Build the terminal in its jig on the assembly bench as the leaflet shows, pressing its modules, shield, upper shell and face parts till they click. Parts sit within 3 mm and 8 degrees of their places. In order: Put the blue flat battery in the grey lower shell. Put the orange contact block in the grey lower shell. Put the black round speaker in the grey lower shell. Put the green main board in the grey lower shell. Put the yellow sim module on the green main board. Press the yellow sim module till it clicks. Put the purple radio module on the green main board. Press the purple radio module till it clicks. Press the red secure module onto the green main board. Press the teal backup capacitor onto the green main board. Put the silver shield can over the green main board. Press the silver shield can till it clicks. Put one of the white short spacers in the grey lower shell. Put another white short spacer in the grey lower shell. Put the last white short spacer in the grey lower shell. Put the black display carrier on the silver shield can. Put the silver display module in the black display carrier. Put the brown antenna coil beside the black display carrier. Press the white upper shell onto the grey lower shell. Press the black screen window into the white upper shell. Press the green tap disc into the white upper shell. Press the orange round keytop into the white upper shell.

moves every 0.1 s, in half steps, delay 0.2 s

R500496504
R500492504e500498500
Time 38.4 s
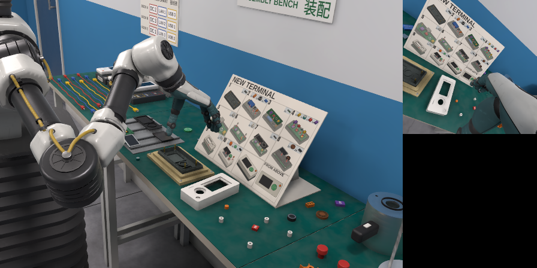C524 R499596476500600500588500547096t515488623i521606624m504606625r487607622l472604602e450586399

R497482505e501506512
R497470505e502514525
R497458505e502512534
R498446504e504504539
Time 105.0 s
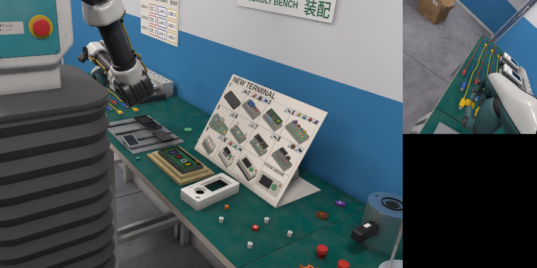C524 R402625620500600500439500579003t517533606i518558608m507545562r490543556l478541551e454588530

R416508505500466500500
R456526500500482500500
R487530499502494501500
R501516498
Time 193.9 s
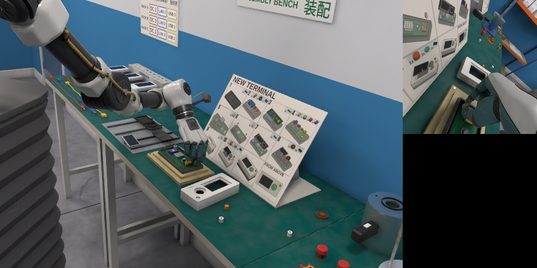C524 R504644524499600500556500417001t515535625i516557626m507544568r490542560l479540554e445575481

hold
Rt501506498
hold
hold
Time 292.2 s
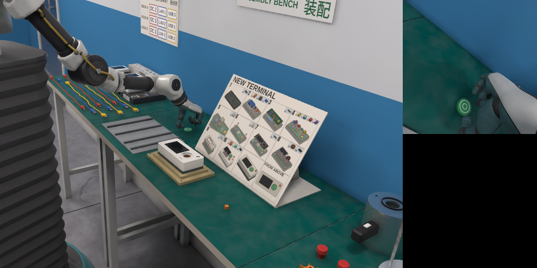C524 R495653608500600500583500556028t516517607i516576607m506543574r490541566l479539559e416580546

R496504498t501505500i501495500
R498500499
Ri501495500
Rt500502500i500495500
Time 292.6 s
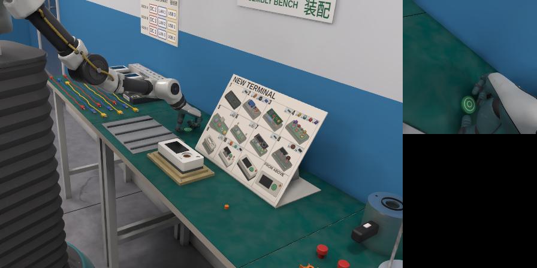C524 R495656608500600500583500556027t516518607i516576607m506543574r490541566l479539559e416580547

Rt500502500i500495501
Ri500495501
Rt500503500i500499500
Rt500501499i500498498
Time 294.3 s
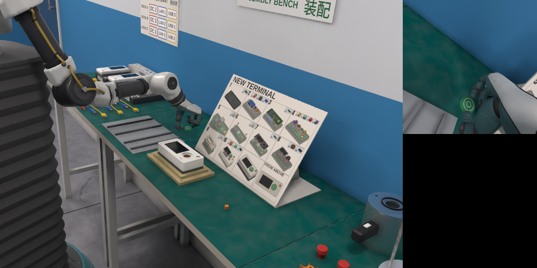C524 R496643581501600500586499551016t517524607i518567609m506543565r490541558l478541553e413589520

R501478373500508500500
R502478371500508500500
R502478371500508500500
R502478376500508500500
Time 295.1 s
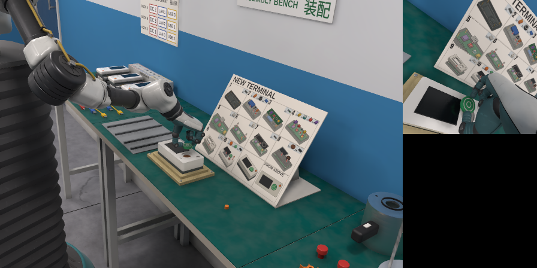C524 R497636529500600500591500542017t517524607i517567608m506544563r490542556l478542551e423563464

hold
R499498502
hold
hold
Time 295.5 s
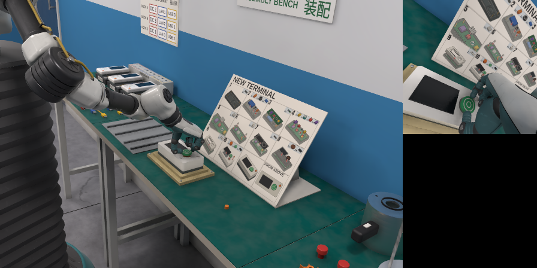C524 R497639526500600500591500541017t517524607i517567608m506544563r490542556l478542551e423560461

hold
hold
R500496504
hold
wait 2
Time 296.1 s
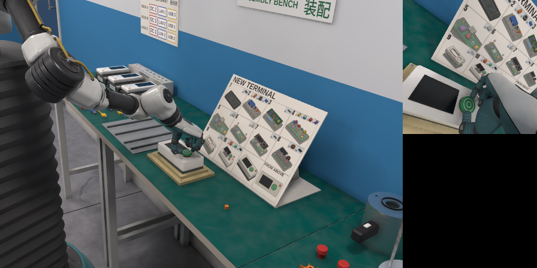C524 R497639526500600500591500541017t517524607i517567608m506544563r490542556l478542551e422561461

R499500502
R500502504
R500502504
R499504502
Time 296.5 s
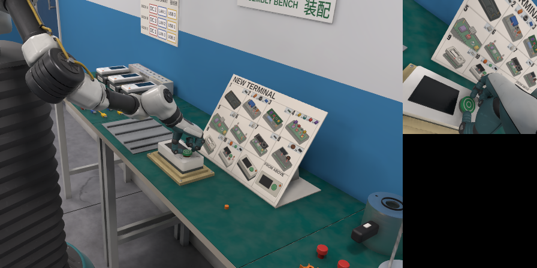C524 R497640526500600500591500541017t517524607i517567608m506544563r490542556l478542551e422561462

hold
hold
hold
R498502504
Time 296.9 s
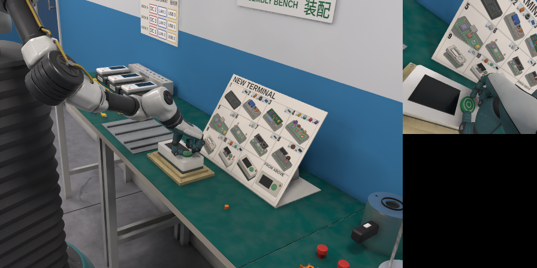C524 R497641526500600500591500541017t517524607i517567608m506544563r490542556l478542551e421563463

R498506504
hold
hold
hold
R499498502t500504499i501496499
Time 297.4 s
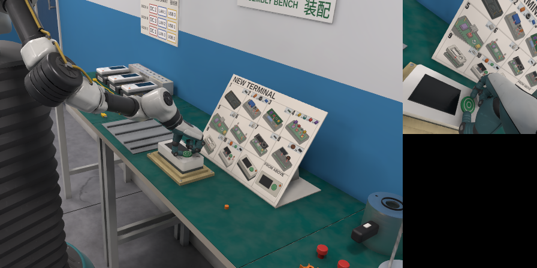C524 R497641526500600500591500541017t517524608i517567608m506544563r490542556l478542551e421564463

R499494502t500501500i500499500
R499492502t500498500i500502500
R498490504t499495500i499505500
Rt499493501i499508500m500499503r500499502l500499501
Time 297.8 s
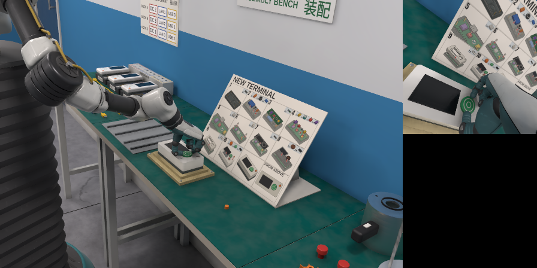C524 R497641526500600500591500541017t517524608i518567608m506544563r490542556l478542551e421563463

R499492502t499497499i499506500m500500506r500497503l501497503
Rm500500506r500499506l500499504
Rt501506498i501495500m500500508r500499508l501498508
Rr500500507
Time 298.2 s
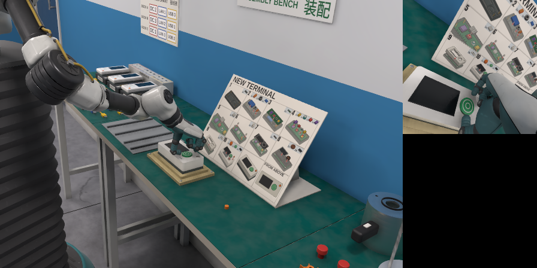C524 R497640527500600500591500541026t516518608i516574608m506544568r490540558l478540553e422562462

hold
Ri500495500
Ri500495500
Rt500502500i500495500
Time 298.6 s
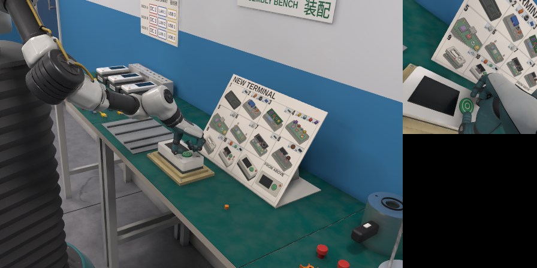C524 R497640527500600500591500541018t517523606i518569608m506544574r490540566l479539560e422562462

Rt500503500i501495500
Rt500504500i500495500
Rt500504500i500495500
Rt500504500i500495500
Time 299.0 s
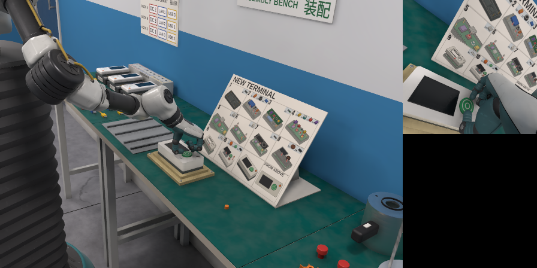C524 R497640527500600500591500541012t517526606i518563608m506544574r490540566l479539560e422562462

Rt501504500i501495500
Rt501504500i501495500
Rt500504500i501495500
Rt500504500i501495500
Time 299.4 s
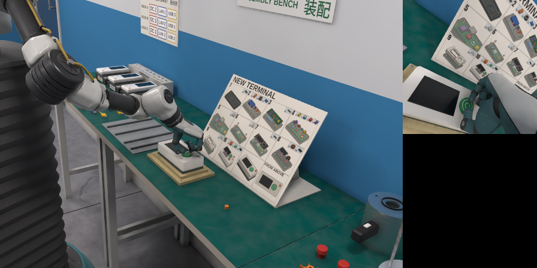C524 R497640527500600500591500541004t518531606i519557608m506544574r490540566l479539560e422562462

Rt500504500
Rt500504500i500498499
R499500502t500504500
R500504500t500504500
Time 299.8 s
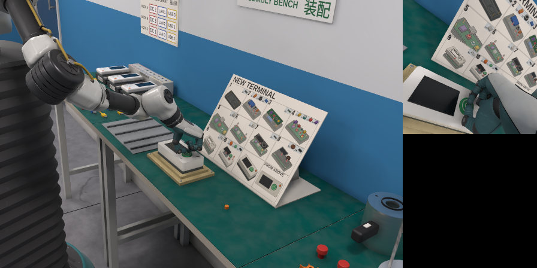C524 R497640527500600500591500541000t518536607i520551608m506544574r490540566l479539560e422562462

R500506500t500504500
R499508502t500505500
R497508503t500502499i500498499l500501499
R497508501t501504497i501495498m500500498r500500498l500501498
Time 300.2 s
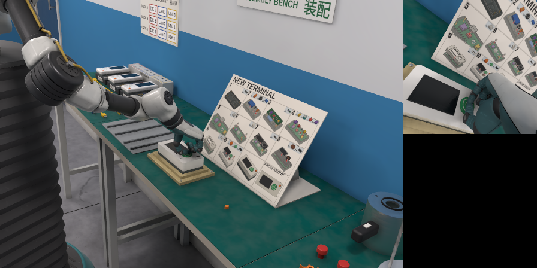C524 R497641526500600500591500541000t518539607i519551608m506544574r490540566l479539560e421563463

Rt501507496i501492496m500500497r500500497l501500497
Rt501507496m500500497r500500497l501500497
Rm500500497r500500497
R496504500m500500497l500500498
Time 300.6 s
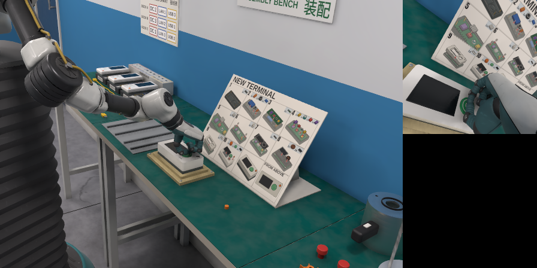C524 R497642527500600501591499542000t517540606i522550606m507544572r490540564l479539558e421564464

R497498501t501504498i497498499m500500499r500500499l501500500
R498488499t501499500i497503501m500500503r500500502l500500502
R505472489500504500500t500495501i496509502m500500505l500500503
R513462477500510500500i498507501
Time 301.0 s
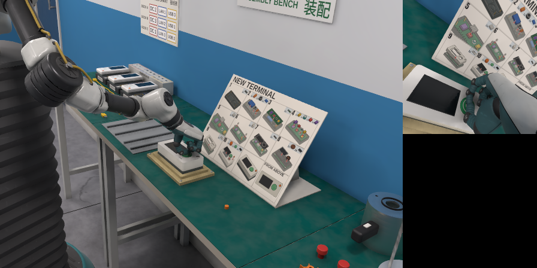C524 R497641527500600500591500541000t517540606i521550607m507544569r490540562l479539556e421564463

R532478444500524500500t500495500i498508500r500500502l500500502
R549504412499536502500t500495500i499505500
R560520393499542502500i499505500
R563522390498544499500t500496501i499504500
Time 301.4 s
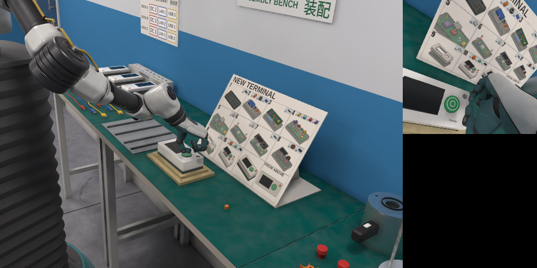C524 R502637518500600501595500530001t517535606i518559608m507544574r490540565l479539559e426554459

R564522393499544497500t500497500
R563524390498546499500t500496500i499503500
R563524392498544499500i500502500
R557524401498542499500i500502500
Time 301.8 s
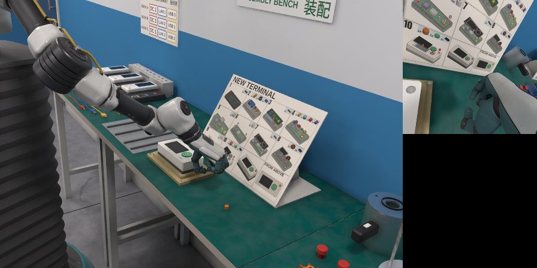C524 R516642496500600501600500500008t517530606i518564608m507544574r490540566l479539559e427555461

R541528429498530499500
R521532463498516499500
R505524489498508499500
hold
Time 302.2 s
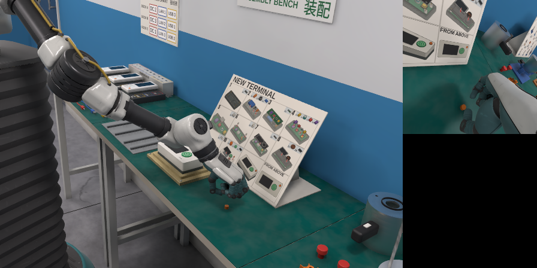C524 R527648477500600501597501475012t517528606i518566608m507544574r490540566l479539559e430563471

R497498503
hold
hold
R497506503
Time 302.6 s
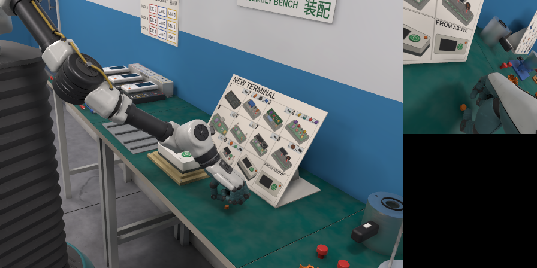C524 R527651476500600500596500473012t517528606i518566608m507544574r490540566l479539559e430567476

R494516504
R494520504
R496516505
R496510505
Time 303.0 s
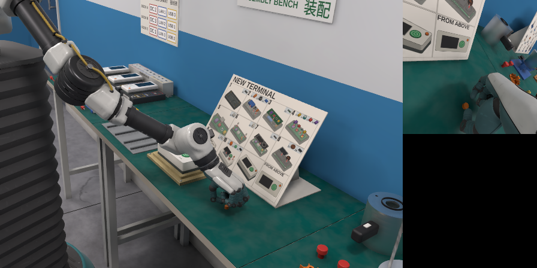C524 R527654476500600500596500473012t517528606i518566608m507544574r490540566l479539559e430568479

R497502503t500505500i500495500
hold
R497496503i500495500
Ri500495500
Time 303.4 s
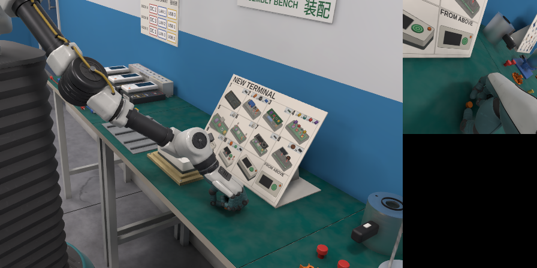C524 R527656477500600500596500473009t517530606i518564608m507544574r490540566l479539559e431570483

Rt500501500i500495500
Rt500502500i500495500
Ri500499500
Rt501501499i501498499
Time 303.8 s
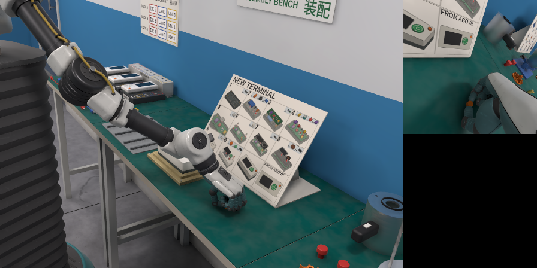C524 R527657477500600500596500473003t517533607i518558608m507544574r490540566l479539559e431570483

R496496500t501503498i501496497m500500497r500501498l500500498
Rt501504497i501494496r500500497
R497490503m500500497l501500497
R497480503t500506498i501494498m500500497r500500497
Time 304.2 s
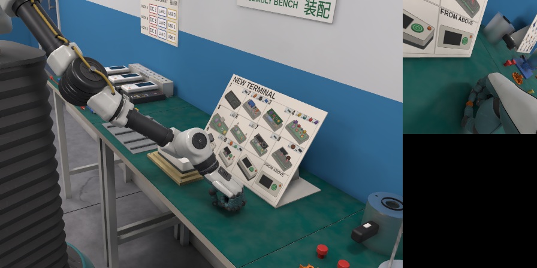C524 R527657476500600500596500473002t518534606i519557608m507544572r490540564l479539558e431570483

R497460503500498500500m500500497r500500497l501501498
R492446512500492500500m500500497l500500498
R476442546500476500500i501494497m500500497r500500497l500500498
R460450583500458500500
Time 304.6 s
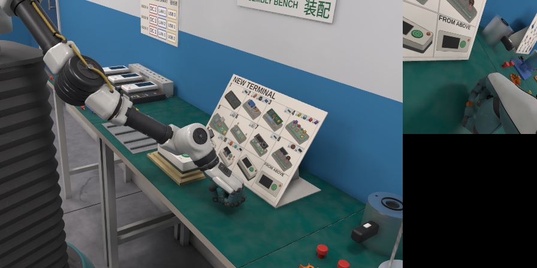C524 R527652477500600500596500474001t517534606i519556608m507544569r491540561l479540556e430568479

R449458606502444501500m500500497r499501497l500501498
R447462615502440501500
R447464616500438500500t501506497m500500497l500501498
R447466616500438500500
